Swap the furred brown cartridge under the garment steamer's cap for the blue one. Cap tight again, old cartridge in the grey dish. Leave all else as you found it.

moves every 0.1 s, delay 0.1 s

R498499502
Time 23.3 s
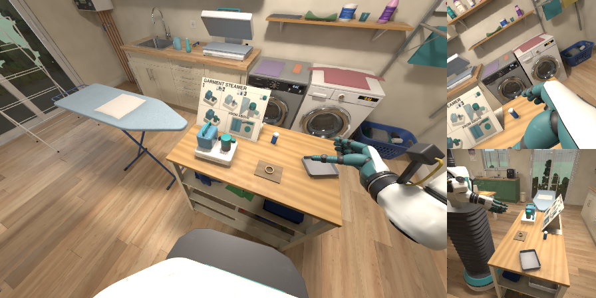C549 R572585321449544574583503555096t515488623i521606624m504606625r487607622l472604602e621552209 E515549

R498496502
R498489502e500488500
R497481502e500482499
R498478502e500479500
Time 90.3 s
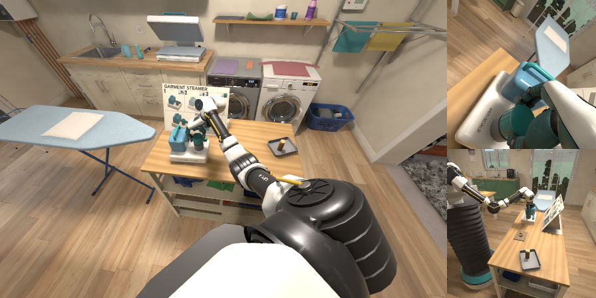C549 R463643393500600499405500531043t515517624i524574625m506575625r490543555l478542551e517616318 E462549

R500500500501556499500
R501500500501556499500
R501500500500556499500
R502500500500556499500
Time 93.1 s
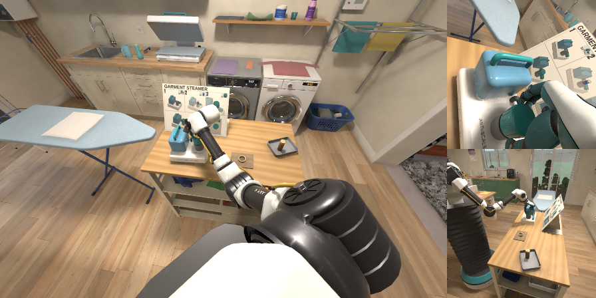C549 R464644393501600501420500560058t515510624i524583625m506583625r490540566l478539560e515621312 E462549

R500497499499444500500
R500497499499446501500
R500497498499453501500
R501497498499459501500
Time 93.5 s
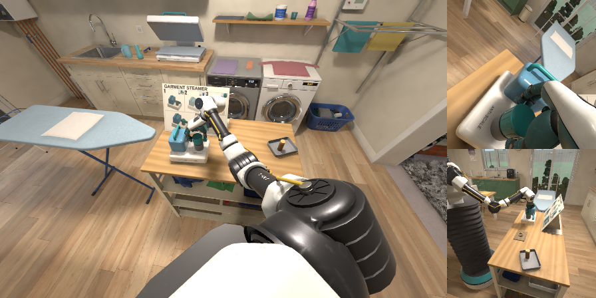C549 R464644393501600501401501487058t515510624i524583625m506583625r490540566l479539559e514608325 E462549

R500497498499465500500t500505500i500495500m500495500
R500497498499478500500
R500497498500491500500t500505500i500495500m500495500
R501497498500497500500t500504500i500495500m500495500
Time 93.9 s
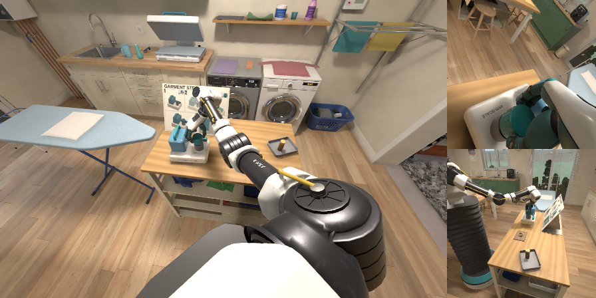C549 R464644393500600500411500454049t515515624i524578625m506578625r490540566l479539559e507597331 E462549

Rt500504500i500495500m500495500
Rt500499500i500498500m501500500
Rt501515498i499493499m500492498r500500499l500500499
R501498498501504500500t502531492i498486497m500485495r500500497l500500497
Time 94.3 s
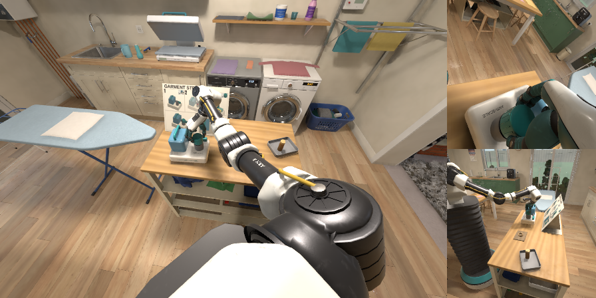C549 R464643393500600500412500453045t515516624i524576625m506577626r490540566l479539559e507596332 E462549

R500498499501516500500t504541486i498480495m499480493
R500498498500529500500r500500497l501500497
R499498498500536500500t503540486i498478494m499478492r500500497
R499498498500544500500l501501498
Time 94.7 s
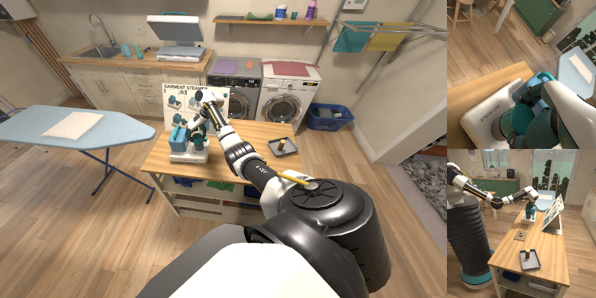C549 R464644393500600500401500487042t515518624i524575625m506576625r490540562l479539556e514608325 E462549

R499499499500551500500r500500497l500500498
R499499499500555500500
R499499499501556500500r500501497l500500498
R499499499501555500500
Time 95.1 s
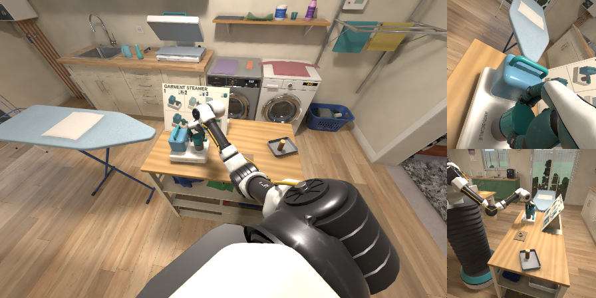C549 R464644393500600500421500561042t515518624i525575625m506576625r490540559l479540553e515621312 E462549

R499499499500555500500
R500499500500556499500r500501499l500501499
R500499499500556499500
R500499499500555499500
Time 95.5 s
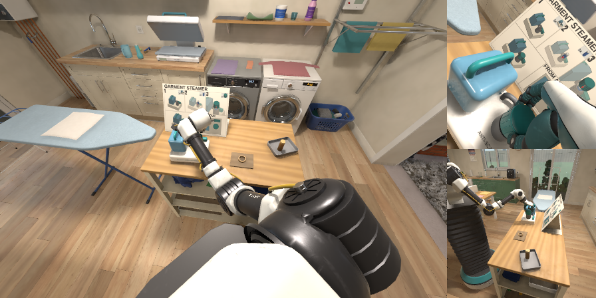C549 R464644393499600500490500599042t515518624i525575625m506576625r490541557l478541552e501623302 E462549

R500499499500556499500t504540486r499501499l500501499
R501499499500556499500
R501499499500555499500
R501499499500550499500
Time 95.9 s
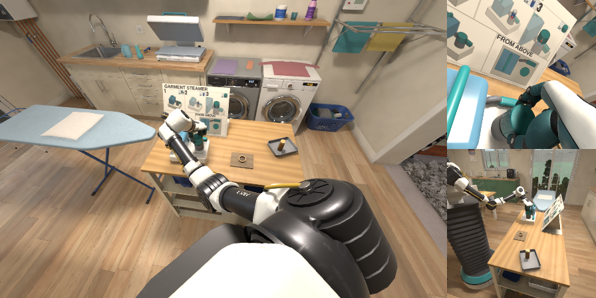C549 R464644394499600500565500576042t516518624i525574625m506576625r490542556l478542551e487613306 E462549

R501499499500545499500
R501498498500536500500t501524495i498488498m500488497
R501498498500521500500t500502500i500499500m500499500
R501498498500508500500t500498500i500502500m500502500
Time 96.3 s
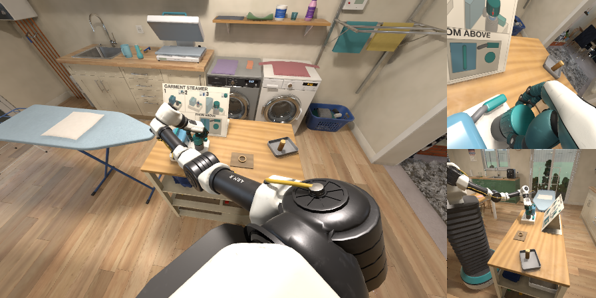C549 R464644394500600500594500534044t515517625i525575625m506576625r490542556l478542551e481599315 E462549

R500498497500504500500t500497500i500504500m500504500
R500499498500495500500t500491499i500509500m500509500r500499502l500499501
R499498499500478500500i499508500m500507500r500500504l501498503
R499498498500465500500t500496500i499503500m500502500r500499503l501498506
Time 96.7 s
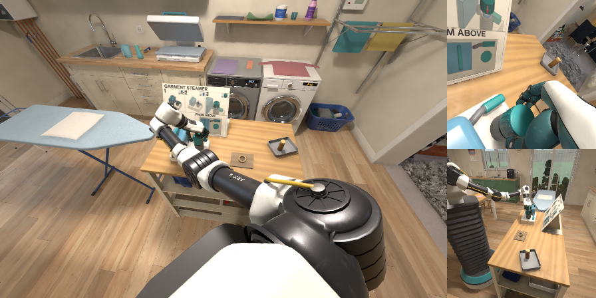C549 R464644394500600500590500544060t515509624i525583625m506585625r490541558l478541552e482603313 E462549

R499498498500457500500t500501500r500499506l500500504
R500499498500451500500t500503500m501498500l500500502
R500499498500446500500r500499505l500500502
R500498498501444500500r500500502
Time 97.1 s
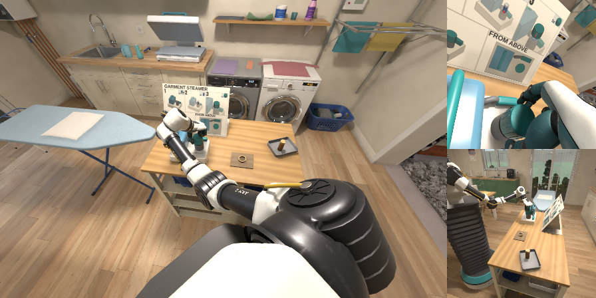C549 R464644393500600499539501592058t515510624i524583625m506583625r490540564l478540557e492618303 E462549

R500498498501445500500r500500502l500500502
R500498498500445501500
R500498499500444501500l501500501
R500498499500444500500
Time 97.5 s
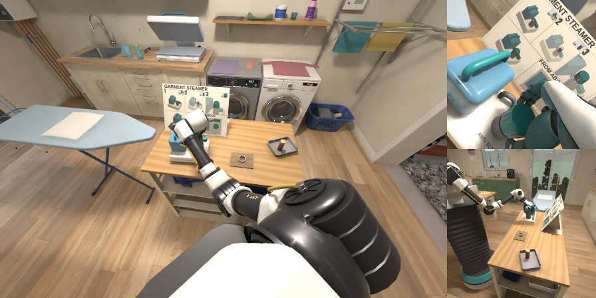C549 R464644393500600500460500592057t515510624i524583625m507583625r490540566l478540559e506624305 E462549

R500499498499444500500l501499501
R500498498499444501500
R501497498499444501500
R501497499499444501500
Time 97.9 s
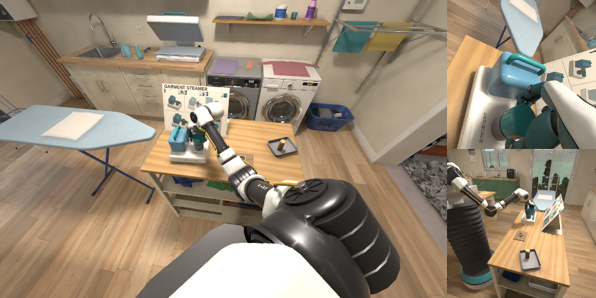C549 R464644393501600501406501533057t515510624i524583625m507583625r490540566l479539560e517617317 E462549

R500497499499448501500
R500497499499456501500
R500497498499461500500t500502500i500499500m500499500
R501497498499471500500t500506500i500495500m500495500
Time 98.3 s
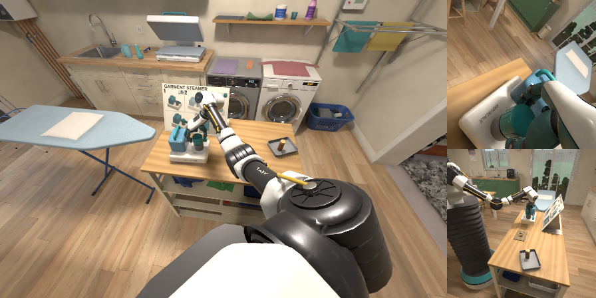C549 R464644393500600500406500466057t515511624i524583625m507583625r490540566l479539560e510602329 E462549

R500497498500485500500
R501497498500495500500t499505500i500495500m500495500
Rt499499500i500495500m500495500
Ri500495500m500498500
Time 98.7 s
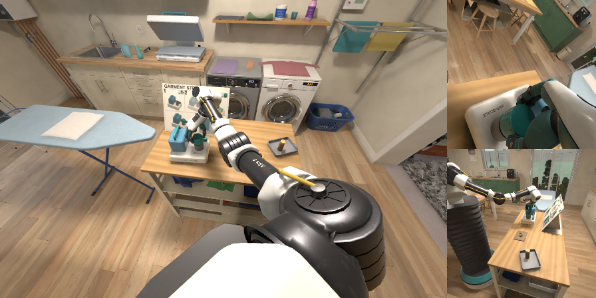C549 R464644393500600500411500453048t515514624i524577625m507578626r490540566l479539560e507597332 E462549

R500498498t500508500m500496499r500500499
Rt502525496i499490498m499489497r500500497l500500498
R500499499501509500500t503538490i498482496m499482494
R500499498501523500500t503540487i498480495m499480493r500500497l501500497
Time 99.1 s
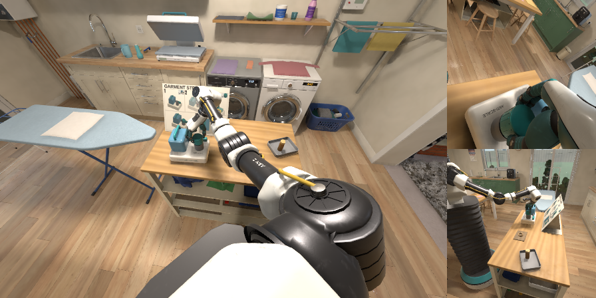C549 R464644393500600500409500458044t516517624i524575625m506576625r490540564l479539558e508599331 E462549

R499498498500533500500t503541486i497478494m499478492r500500497
R499498498500540500500r500500497l501501497
R499499499500547500500r500500497
R499499499501553500500t503537488i498480495m500480493r500500497l500500498
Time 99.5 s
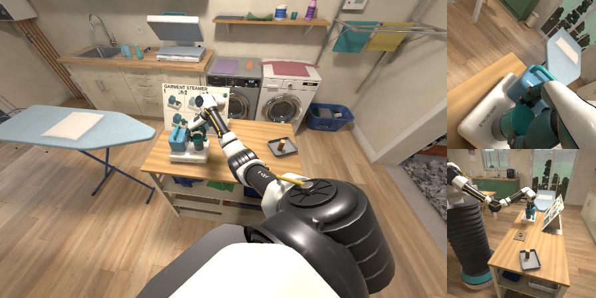C549 R464644393501600500401501514043t515518624i524575625m505576625r490540561l479540555e516614321 E462549

R499499499501555500500t504540486i498478494m500478492r500501497l500500498
R499499499501555500500l500500498
R499499499500555500500r500501498l500501498
R499499499500555500500r500501498
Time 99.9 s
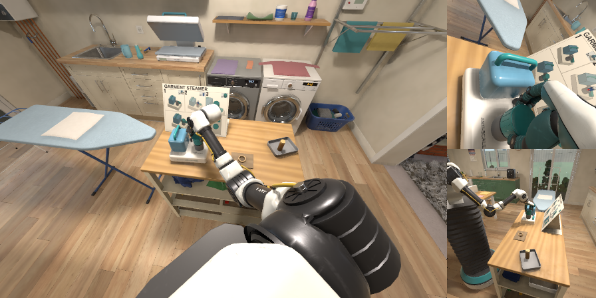C549 R463644393500600500442500581043t515518624i525575625m506576625r490541558l479540552e510623307 E462549

R500499499500556499500
R500499499500556499500
R500499499500556499500r499502499l500501499
R500499499500556499500
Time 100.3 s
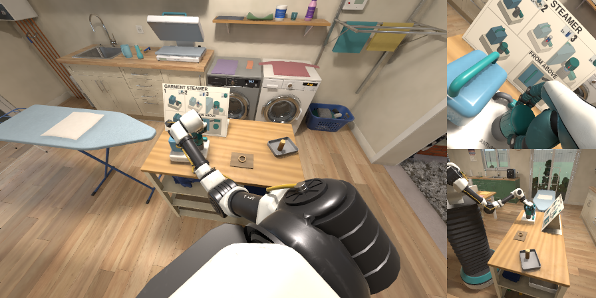C549 R464644394499600500521501598042t515518624i525574625m506576625r490542556l478541551e495621302 E462549

R500499499500555499500
R501499498500552499500
R501499498500546499500
R500499498500542499500t503535489i497481495m500481494
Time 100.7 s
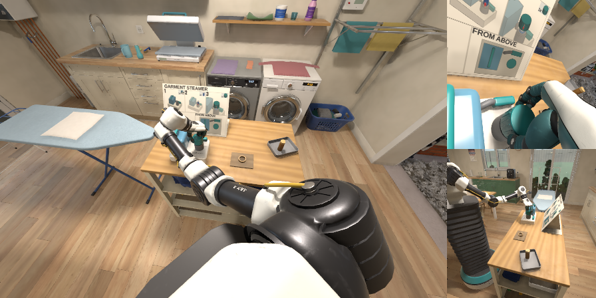C549 R464644394500600500582500557042t515518624i525574625m505576625r490543556l478542551e484607310 E462549

R501499498500529500500t501515497i499492498m500492498
R501498498500514500500t500499500i500501500m500501500
R500498497500505500500t500498500i500503500m500503500
R500498497500502500500t500496500i500505500m500505500
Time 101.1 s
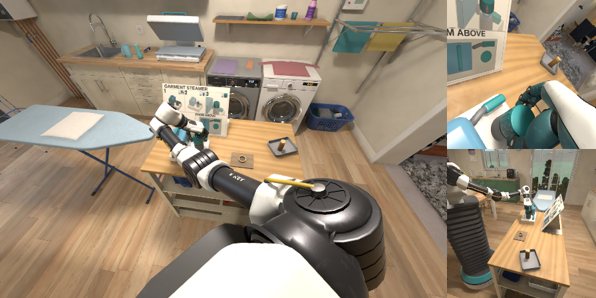C549 R464644393500600500595500532047t515515624i525576625m506578625r490543556l478542551e481598315 E462549

R499498498500489500500t500492500i499509500m500509500r500499504l500499503
R499498499500472500500t500494500m500505500
R500499498500462500500t500498500i499502500m500501500r500498507l501498506
R500498498500454500500t500501500r500500504l501500503
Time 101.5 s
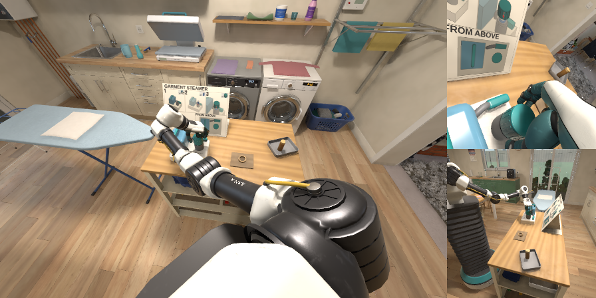C549 R464644393500600500579500561061t515509624i524584625m506584625r490541561l478540555e485608309 E462549

R500498498500448500500r500501503l500500503
R500498498500445500500t500501500m501499500r500500502l500500502
R500499498501444500500t500501500
R500499499501444500500
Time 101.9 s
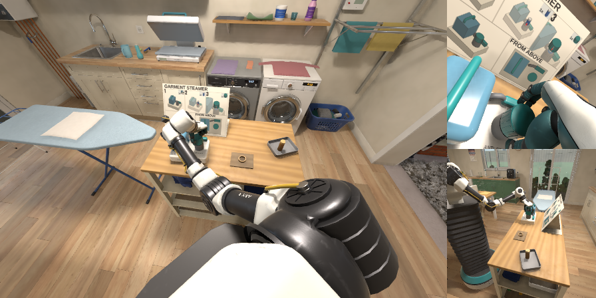C549 R464644393500600500512500599058t515510624i524583625m506583625r490541564l478540558e496621302 E462549

R500498499500444500500r500499501l501500501
R500498498500444501500
R500498498500444501500r500499501
R501498498499444500500r500500501l500499501
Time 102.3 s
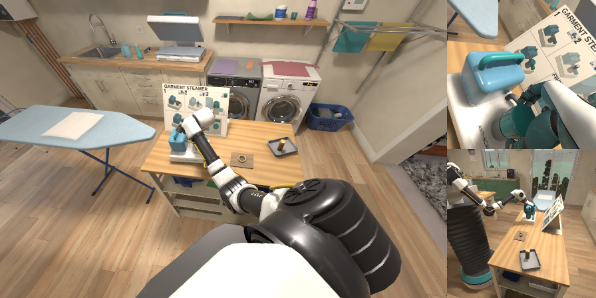C549 R464645393501600501435500576057t515510624i524583625m507583625r490540565l479540559e511623308 E462549

R501497499499444500500
R500498499499445501500
R500498498499446501500
R500497498499452501500
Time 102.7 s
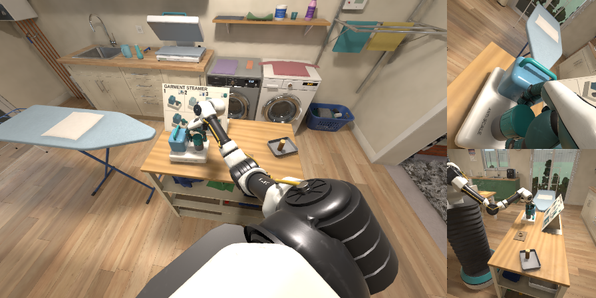C549 R463645393501600501400501505057t515510624i524583625m507583625r490540566l479539560e515613322 E462549

R501497499499460500500
R501497499499465500500t500505500i500495500m500495500
R500497498499476500500
R500497497500488500500t500505500i500495500m500495500
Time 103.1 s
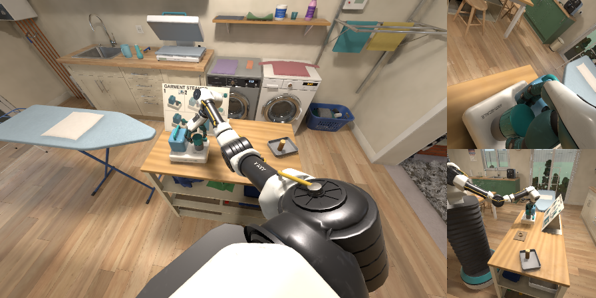C549 R464644393500600500410500457051t515513624i524579625m507579625r490540566l479539560e507598331 E462549

R501498497500496500500t500499500i500495500m500495500
Rt500499500i500495500m500495500
Ri500499500m500500499
Rt501514498i499494499m500493498r500500499l500501499
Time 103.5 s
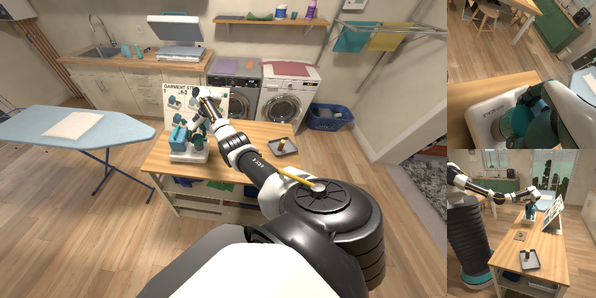C549 R464644393500600500412500453048t515513625i524576625m507576626r490540566l479539560e507597332 E462549

R501498499500502500500t502530494i499487498m499486496r500500497l501500497
R501498499500514500500t504541487i498480495m499480493l501500497
R500497498500527500500m499480493r500500497l501501497
R500497498501534500500t504540486i498477494m499478492r500500497l501501497
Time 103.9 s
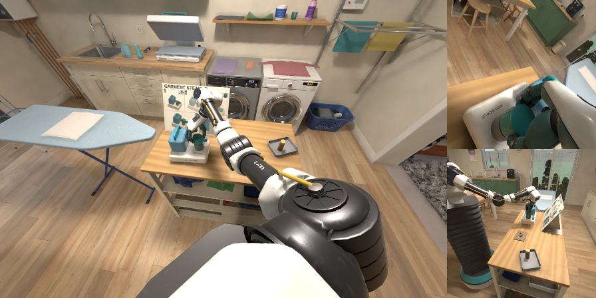C549 R464644393500600500404500472043t515517624i524575625m506576625r490540563l479539557e511604328 E462549

R499498498501542500500t504540487
R499498498500550500500r500500497l500500498
R499498498500555500500
R499498498500555500500r500501497l500500498
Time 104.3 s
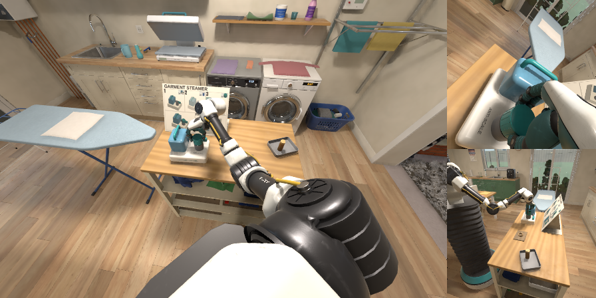C549 R464644393500600499408500540043t514517624i525575625m505575625r490540559l479540554e517618316 E462549

R499498499501556500500
R499498499501556499500
R499498499500555499500i497478494r500501498l500501499
R500498499500555499500
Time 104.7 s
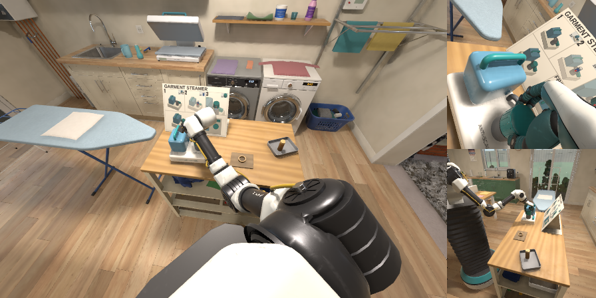C549 R464644393499600499466500594043t514517624i525575625m505575625r490541557l479540552e505624304 E462549

R500498499500555499500
R499498498500556499500t505540486r499502499l500501499
R499498498500556498500
R499498499500555498500
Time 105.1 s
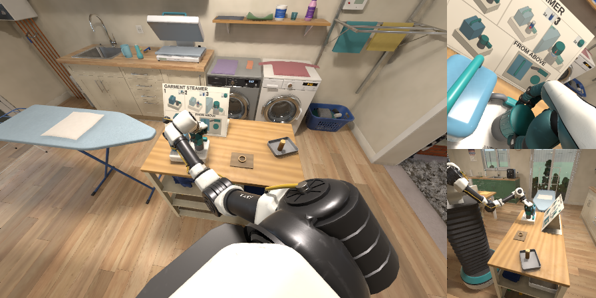C549 R464645394499600500545501589043t515517624i524575625m505575625r490543556l478542551e491617303 E462549

R500498498500551499500
R500498498500545499500
R499498499499538499500t503530493i498484497m501485496
R499498498499525500500t501509499i499495499m500495499
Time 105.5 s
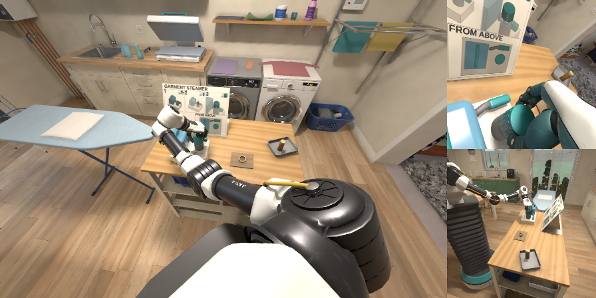C549 R464645394500600500591500542043t514517624i524575625m505575625r490543556l478542551e482602314 E462549

R500498498500511500500t501499500i500501500m500501500
R500498498500504500500t501497500i500503500m499503500
R499498498499499500500t501495500i500505500m500505500
R499498498499485500500t501492500i500509500m500509500r500499502l500499501
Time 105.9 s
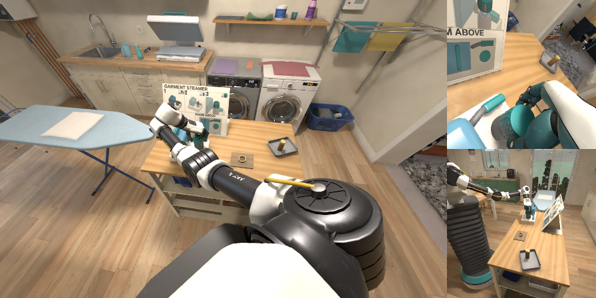C549 R464645394500600500595500533051t515513624i524578625m505579625r490543556l478542551e481598315 E462549

R500498498500470500500t500496500i500506500m501506500r500498506l501498505
R500499497500461500500t500499500i499502500m501501500r500498504l501499504
R500498498500453500500t500502500r500498506l500500504
R500499498500447500500r500499505l500499504
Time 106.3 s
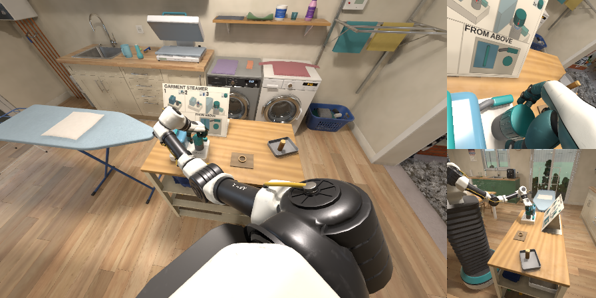C549 R464645394500600499564501577059t515509624i524584625m506583625r490541561l478540555e487613306 E462549

R500499498501444500500i500499500
R500498498501444500500r500500502l501499503
R500498498500444500500r500500501
R500498499500444500500
